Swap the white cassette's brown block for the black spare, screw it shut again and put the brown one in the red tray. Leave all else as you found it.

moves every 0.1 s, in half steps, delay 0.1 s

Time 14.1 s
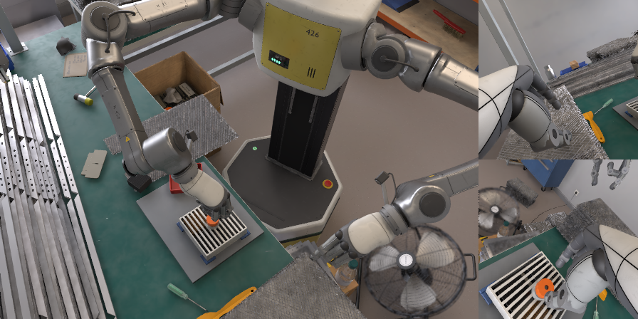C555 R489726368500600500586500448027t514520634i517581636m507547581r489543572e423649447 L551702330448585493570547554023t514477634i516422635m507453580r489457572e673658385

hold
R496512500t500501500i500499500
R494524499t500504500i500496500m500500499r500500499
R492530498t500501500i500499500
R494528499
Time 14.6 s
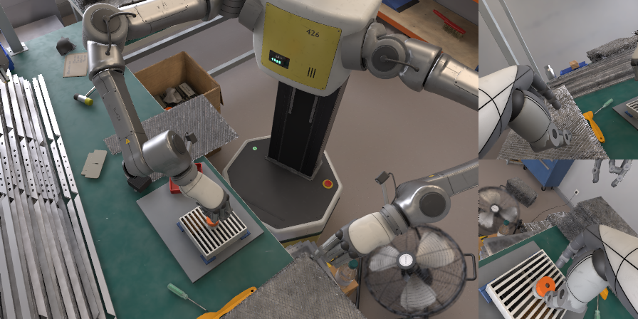C555 R489729367500600500586500448025t514522634i517580636m507547580r489543571e423651447 L551702330448585493570547554023t514477634i516422635m507453580r489457572e673658385

R496526500
R499522502r500500501
R501520503
R501516503499498502500
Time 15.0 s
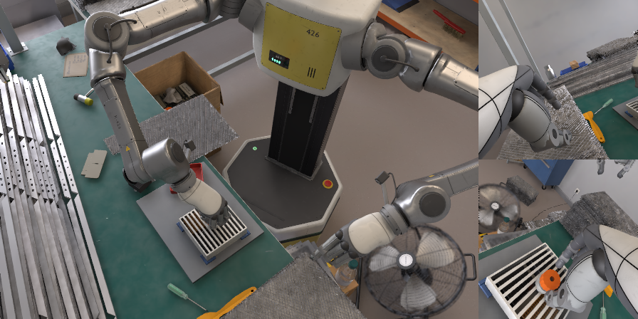C555 R488735367500600500586500448025t514522634i517580636m507547580r489543571e423656446 L551702330448585493570547554023t514477634i516422635m507453580r489457572e673658385

R498514503
R498510503
R501506503
hold
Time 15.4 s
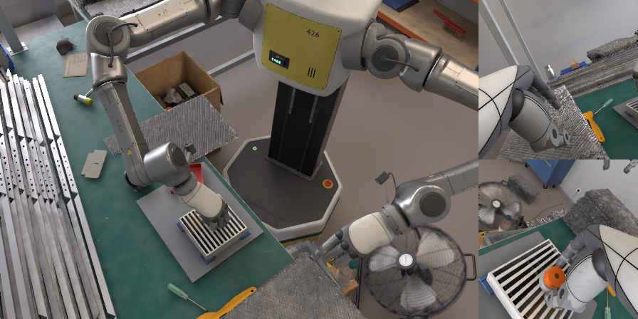C555 R488738367500600500586500449025t514522634i517580636m507547580r489543572e424657446 L551702330448585493570547554023t514477634i516422635m507453580r489457572e673658385

hold
hold
Rt501503500i500496500
Rt501505500i500495500
Ri500495500
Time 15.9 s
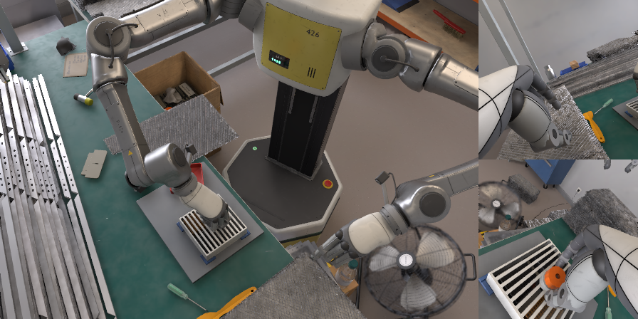C555 R488738367499600500586501449021t514524634i517577636m507547580r489543572e424657445 L551702330448585493570547554023t514477634i516422635m507453580r489457572e673658385

Rt501504500i500495500
Rt501504500i500495500
Rt500499500i500499500
Rt500506499i500492498m500500499r500500499
R498498503t501514496i502485495m500500497r500500497
Rt502520495i503480494m500500496
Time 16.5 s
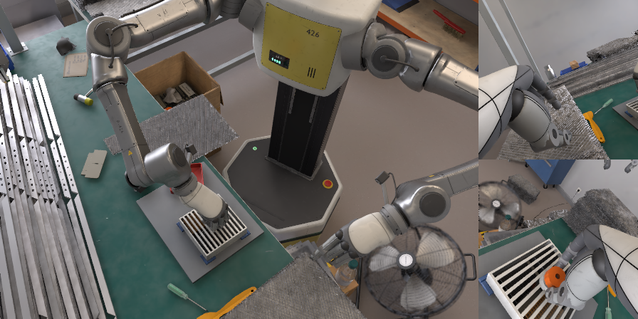C555 R488738367500600500586501449016t515527634i516573635m507547579r489543571e424657445 L551702330448585493570547554023t514477634i516422635m507453580r489457572e673658385

Rt502519495r500500497
R499498502500476500500t501519495i502480494m500500497r500500497
R499498502500430500500t501519495m500500497r500500497
R499498502501398498500t501519495m500500497r500500497
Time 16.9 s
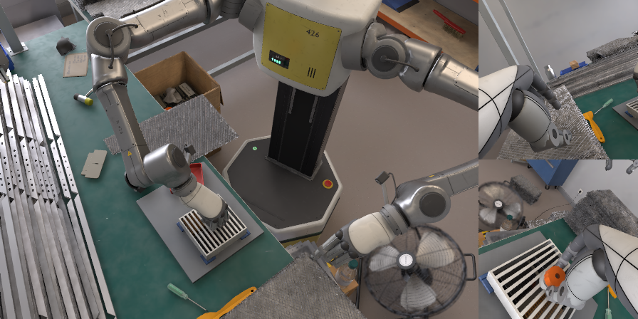C555 R488738367499600500589501455015t515529634i517572635m507547575r489543567e424659445 L551702330448585493570547554023t514477634i516422635m507453580r489457572e673658385

R499498502501388498500t501518495m500500497r500501497
R501498503500386500500t501518495m500500497r500501497
R501498503500386500500t501518495m500500497r500501497
R501498503502386501500t501518495m500501497
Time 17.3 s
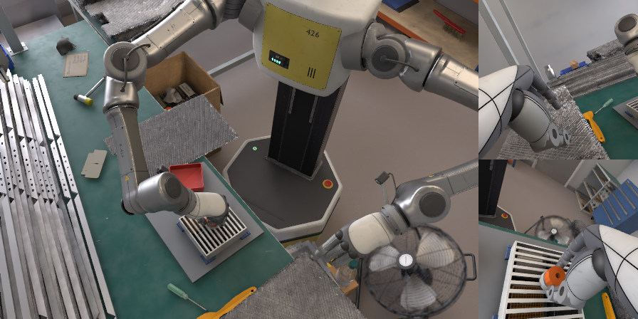C555 R488738367501600499591500541014t515529634i516573635m507547570r489544563e441668429 L551702330448585493570547554023t514477634i516422635m507453580r489457572e673658385

R501498503501386503500t501518495r500501498
R501498503500386504500t501518495m500501499
R501498503500386504500t500518495r500502499
R499498502501386503500t500518495
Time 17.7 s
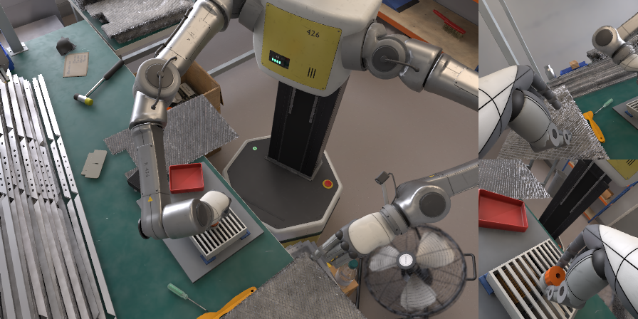C555 R488738367501600499532500595015t515529634i516573635m507548568r489546561e461666418 L551702330448585493570547554023t514477634i516422635m507453580r489457572e673658385

R499496502501386503500t500518495
R499496502500386504500t500518495
R499498502498384503500t500518495
R499498502499386502500t500518495e515436497
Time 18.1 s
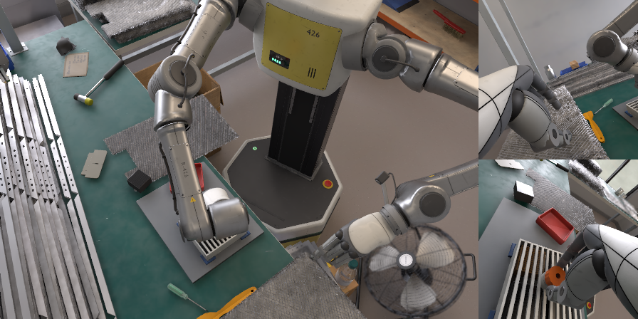C555 R488738367501600500451500587015t515529634i516573635m507548568r489547560e468656415 L551702330448585493570547554023t514477634i516422635m507453580r489457572e673658385

R499496502499386502500t500518495
R499498502499386502500t500518495
R499498502499388502500t500518495
R497498501500388500500t500518495
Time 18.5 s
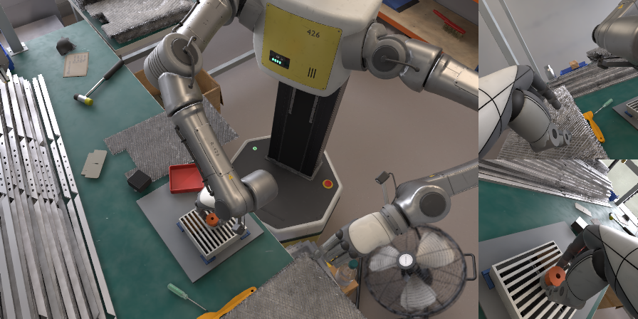C555 R488738367500600500402500521015t515529634i516572635m507548568r489547560e466641418 L551702330448585493570547554023t514477634i516422635m507453580r489457572e673658385

R497498501500388500500t499518495
R499498502500412500500t499519495
R501498503500456500500t499520494
Rt499519494
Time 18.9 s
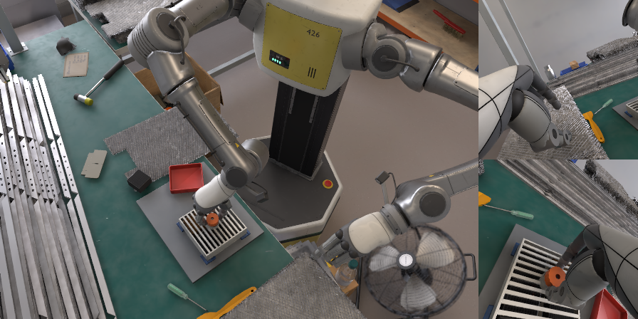C555 R488738367500600500412500453016t515528634i516572635m507548568r489547560e459634422 L551702330448585493570547554023t514477634i516422635m507453580r489457572e673658385

Rt499519494
Rt499519495
Rt499519495
R498498503498506499500t499510498i502490498
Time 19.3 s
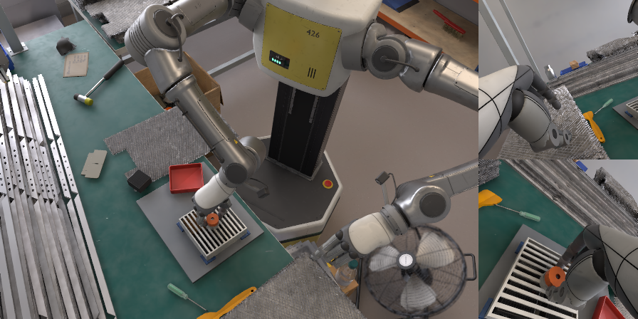C555 R488738367500600501413500451016t515528634i516572635m507548568r489547560e459633422 L551702330448585493570547554023t514477634i516422635m507453580r489457571e673658385

R498496503498516499500t500500499i500500501
R499496502500540500500t500499500i500501500
R499498502500576500500
R499498502500602500500i500501499
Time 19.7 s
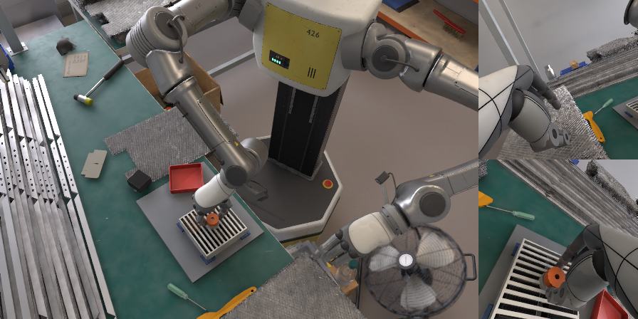C555 R488738367500600500404500471019t515526634i516573636m507548568r489547560e462637420 L551702330448585493570547554023t514477634i516422635m507453580r489457572e673658385

R501500503502610501500t500500499i500501500
R501500503502612501500t500498500i500503500
R500500504500612500500
R498500503500612500500t500499500
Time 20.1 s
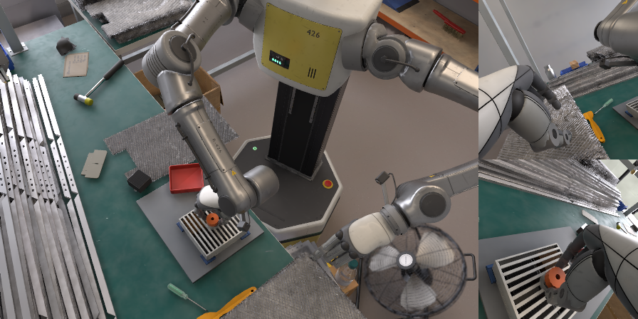C555 R488738367500600500413500550021t514524634i516576635m507548568r489547560e468650415 L551702330448585493570547554023t514477634i516422635m507453580r489457572e673658385

R498500503500610500500i500501500m500499504r500498504
R498500503500612500500i500501500m500498507r500497507
R500500504500610500500i500501500m500498508r500497507
R498500503500610500500t500500501m500500507r500499506
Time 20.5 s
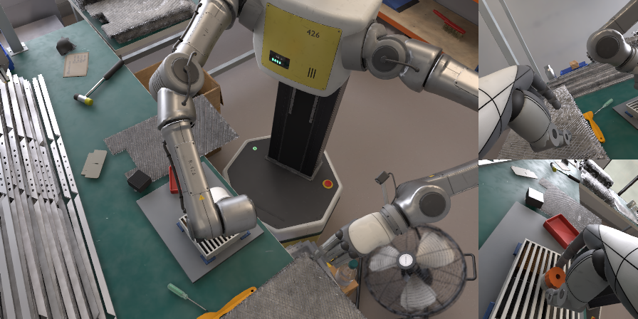C555 R488738367500600500477500597021t514524633i516577635m507546573r489544566e466662415 L551702330448585493570547554023t514477634i516422635m507453580r489457572e673658385

R498500503498612499500m500501505r500500504e450534522
R497500505499612497500m500500502
R497498505499612497500m500500501
R497498505499612497500r500500501
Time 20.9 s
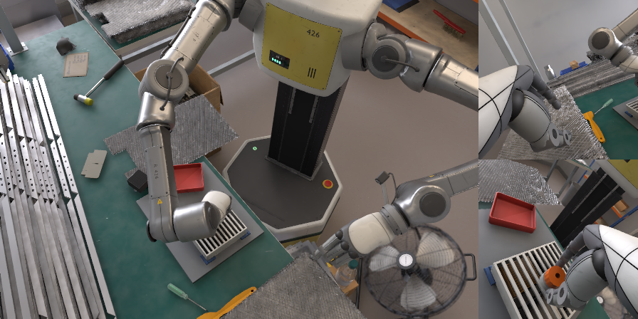C555 R488738367499600500546500589022t514524634i516578635m507547579r489544570e457667420 L551702330448585493570547554023t514477634i516422635m507453580r489457572e673658385

R498498503499612497500m500501501
R498498503499612497500
R500496504497612498500
R500496504497612498500t500499500
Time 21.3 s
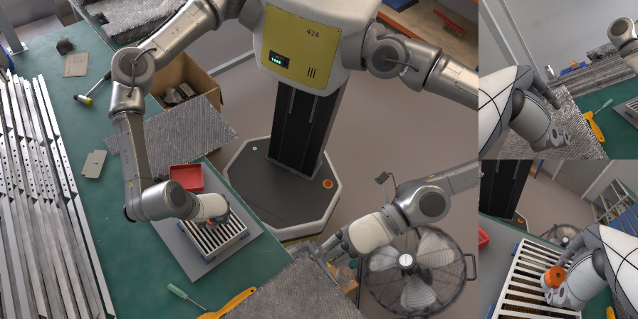C555 R488738367499600501598501517022t514524634i516578635m507547580r489544571e432667437 L551702330448585493570547554023t514477634i516422635m507453580r489457572e673658385

R500496504497612498500
R501496503498588496500
R501494503496544495500
hold
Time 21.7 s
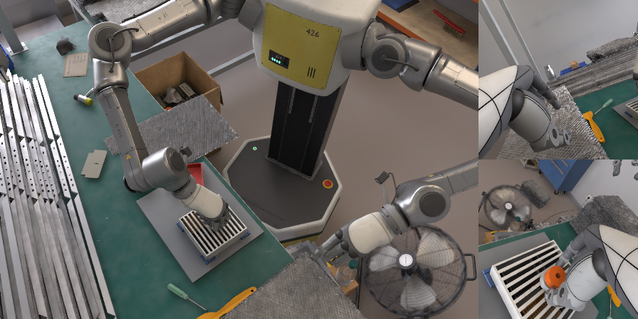C555 R488738367499600501589501454023t514523634i516578635m507547580r489544571e424660445 L551702330448585493570547554023t514477634i516422635m507453580r489457572e673658385

R498500503
hold
hold
R501498503500500500500t500503500i500499500
